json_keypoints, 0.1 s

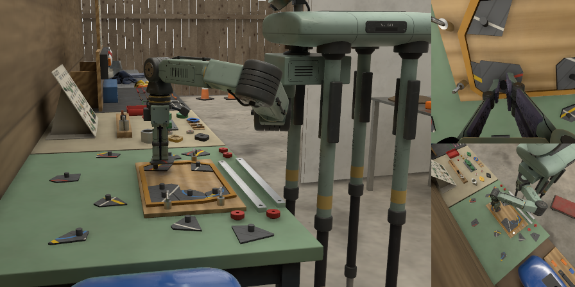R 571 15 69, 1 1 -100, 7 100 1, 12. Base. Camera 691 1445 428, -19 -96 -22, -98 20 0
{"arm": {"points": [569.3, 14.5, 188.8, 569.6, -0.5, 68.7, 572.0, 30.9, 68.9]}, "base": [0.0, 0.0, 0.000]}

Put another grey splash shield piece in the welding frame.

{"arm": {"points": [530.8, -5.5, 186.8, 530.4, -15.6, 66.8, 531.6, 4.8, 66.8]}, "base": [0.0, -0.2, 0.000]}
